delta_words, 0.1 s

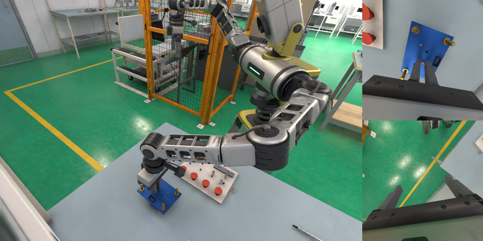R -14 288 952, 0 100 0, 21 0 -98, 110. L -57 582 359, 0 100 0, -54 0 -84, 12. Base. Camera 647, 3 61 79, 100 -6 0

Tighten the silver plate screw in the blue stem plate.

R right 0 L down 1 tipaway 0 close 12
